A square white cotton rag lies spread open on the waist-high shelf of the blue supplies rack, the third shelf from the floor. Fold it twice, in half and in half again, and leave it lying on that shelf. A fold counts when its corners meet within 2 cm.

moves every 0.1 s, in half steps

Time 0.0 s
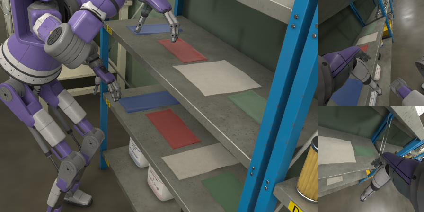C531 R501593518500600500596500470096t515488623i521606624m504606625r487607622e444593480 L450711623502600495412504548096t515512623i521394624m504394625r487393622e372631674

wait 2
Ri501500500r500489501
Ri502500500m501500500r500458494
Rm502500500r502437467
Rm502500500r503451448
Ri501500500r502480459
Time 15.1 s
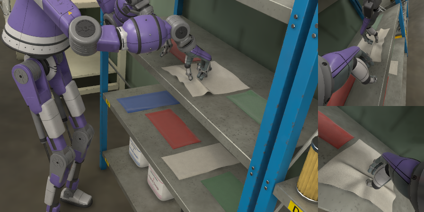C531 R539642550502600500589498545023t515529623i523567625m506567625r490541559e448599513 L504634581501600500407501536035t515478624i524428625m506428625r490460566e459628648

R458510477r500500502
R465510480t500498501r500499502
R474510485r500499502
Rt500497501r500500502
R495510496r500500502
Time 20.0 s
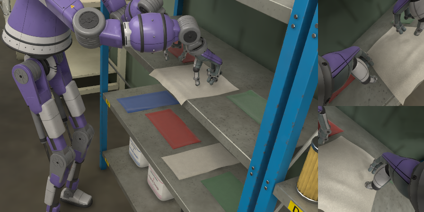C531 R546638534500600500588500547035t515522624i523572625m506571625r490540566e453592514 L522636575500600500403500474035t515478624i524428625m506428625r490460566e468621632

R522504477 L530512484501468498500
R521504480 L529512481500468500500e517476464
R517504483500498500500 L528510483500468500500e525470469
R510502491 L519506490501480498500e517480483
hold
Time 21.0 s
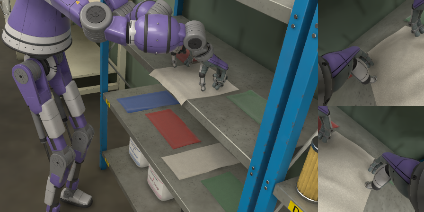C531 R551641530500600500588500548035t515522624i523572625m506571625r490540566e457589518 L528640572500600500412500452035t515478624i524428625m506428625r490460566e472616623

R502520501 L499520502
R501514498 L500514500
R501510498 L500510500
R500512500 L500512500
Ri501500500m500501500 L500512500m501500501
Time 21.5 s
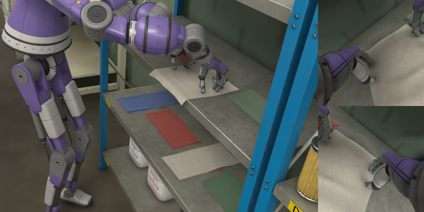C531 R551642530501600500588499548035t515521624i523572625m506571625r490540566e458589520 L528642572501600499412500452035t515478624i524428625m506428625r490460566e471616623

Rt500503500i501497500m500497500 Lt500496500i500501500m500501500
Rt500505500i500495500m500495500 Lt501484497i499507499m500507498r500500498
Ri500495500 L500510500t502472492i499513497m499512496r500500497
Rt500504500i500495500m500495500 Lt503469488i498516496m499515495r500500497
Rt500504500i500495500m500495500 Lt503478491i499513497m500512496r500500497
R497510497i500496500m500495500 Li499510498m500509498r500500497
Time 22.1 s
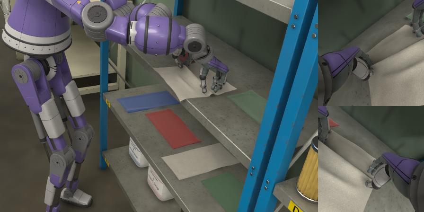C531 R551642530500600500588500548023t515526624i524564625m506564625r490540566e458589520 L528643572500600499412500452000t517453617i522440623m505442621r490460562e471617623

Rt500504500i500496500m500495500 L500506500i499511497m500508498r500500497
Rt500504500i500496500m500495500 Lt501486493i499512496m500509497r500499497
Rt500504500i500496500m500495500 L500508500t501484493i498513496m500510497r500499497
Rt500504500i500496500m500495500 Li498514496m499510496
Rt500504500i500496500m500495500 L500510500t501483492m499511495r500499498
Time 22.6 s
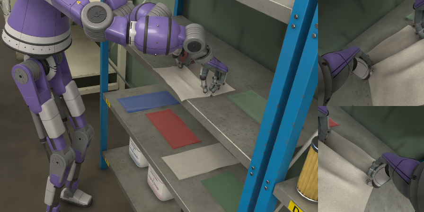C531 R551642530500600500588500548011t515531624i524558625m506556625r490540566e458589519 L528642572501600499412500452000t517453619i523441624m506444623r490459557e471617623

Rt500504500i500496500m500495500 Lt502481491i498515494m499512495
Rt500504500i500496500m500495500 L500510500i498516494r500499499
Rt500504500i500496500m500495500
Rt500505500i500496500m500495500 Lt502480490i497516494m500512494
Rt501501500i500496500 Lt502479489r500499500
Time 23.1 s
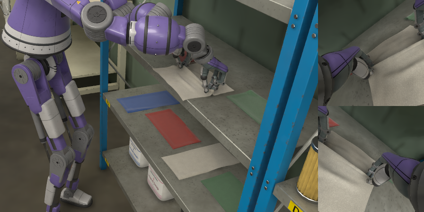C531 R551642530500600500588500548001t514535625i524551625m506549626r490540566e458589519 L528642572501600499413500452000t517454620i524443625m505445623r490457556e471617623

Ri500495499m500501500 Li497516494m500512494
Rt501510498i499497499m499496498 Lt502478489
Rt503523492i497492496m499490494r500501498 L501508498
Rt505534484i495487493m498484490r500500497 Li496517493m499513493
Rt505535482i495484492m497483489r500500497 L501510498t501477488
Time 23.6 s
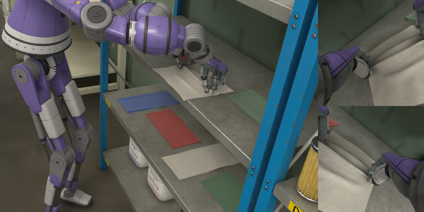C531 R551642530500600500588500548000t515537624i525549625m508548625r490541564e458589519 L528642572501600499413500452000t519454621i525443625m508445624r490456556e471617623

Ri494485493m496483490r500500497 Lm497514493
Ri493487494r500500497 L500510500t500476487
R501510498i494485493r500500497 Li494518493
Rt505534483i495484492m497483490r500501497
Rr500501497
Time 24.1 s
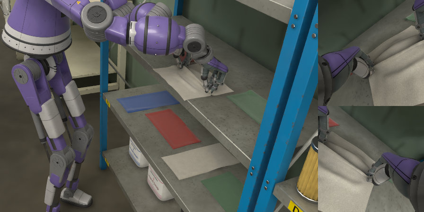C531 R551642530500600500588500548000t515538624i524548625m506547625r490541559e458589520 L528642571501600499412500452000t518454621i525443626m505449623r490456556e471617623

Rt504535482 Lm500511493
Rr500501498 Lt502475487
hold
Rr500501499 Lm502508495
hold
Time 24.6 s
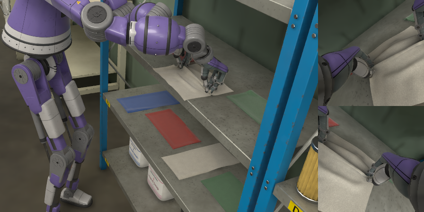C531 R551642530501600500588499548000t516538624i525548625m507547625r490542556e458589520 L528642571501600499412500452000t518453621i524443626m505451622r490456556e471617623

Rr500501500 Lt502475486i496520492m500510495
Lt500474486
hold
Lt499473485m498509495
hold
hold
hold
Lt499473485
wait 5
L503502499500500500500
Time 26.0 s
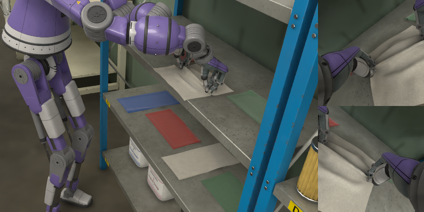C531 R551642530501600500588499548000t516538624i525548625m507547625r490543556e458589520 L528642572501600499413500451000t521454622i530445626m506454621r490456556e471617623

Lt499472485
hold
hold
Lt499472484
Li489519492m498508495
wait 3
Lt498475486i490517493m498506496r500501500
L498508499t496491495i492507496m499496500r500502504
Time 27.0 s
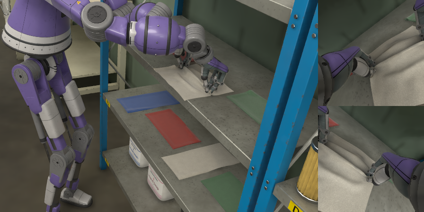C531 R551642530501600500588500548000t516538624i525548625m507547625r490543556e458589519 L528642572501600499413500451000t521454623i530445626m506455621r490457556e471617623

L498510499501502503500t495513501i495491500m501482503r500502507e506498507
Lt495523502i496487499m501479504r500500507
Lt495527503i498487500m501476505r500501506
Lt498515501i499486500m501488502
Lt499509500i498490500
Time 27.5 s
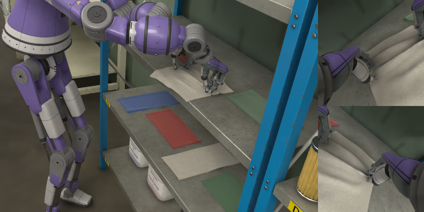C531 R551642530501600500588499548000t516538624i525548625m507547625r490543556e458589520 L528642571501600499412500452031t515476624i524431625m506431625r490459565e472616624

L501510503m500496501
hold
Lt499501501i500495500m500497501e505498504
L499508502t500490499i500502500m500503500r500500499
Lt502480496i500509499m500508498r500500497
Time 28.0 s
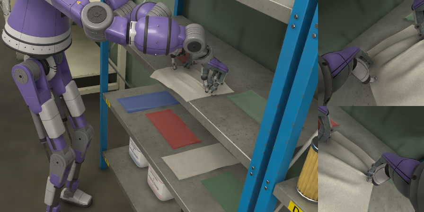C531 R551642530501600500588499548000t516538624i525548625m507547625r490543556e458589520 L528642571500600499412500452033t515476624i523425625m506430624r490460566e472616624

L501506503t503470490i499516497m499513495
Lt502481493m499510497r500500497
Lt500496500i500504500m500504500r500500497
Lt499507504i501499501m500499502
L500498500502500501500t499509504i501498501m501498502r500500497
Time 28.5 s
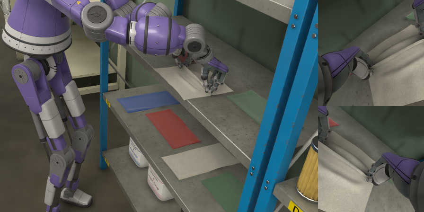C531 R551642530500600500588500548000t516538624i525548625m507547625r490543556e458589519 L528643572500600499412500452000t517455619i523438623m506442622r490460561e472616625

L501494498t499507503i501498501m500499502
L499490497502500501500t499506502i500498501m500499501r500499498
L497490497t499512503i501498502m500494502r500500507
L495492496t499515502i500494501m500489501r500500507
hold
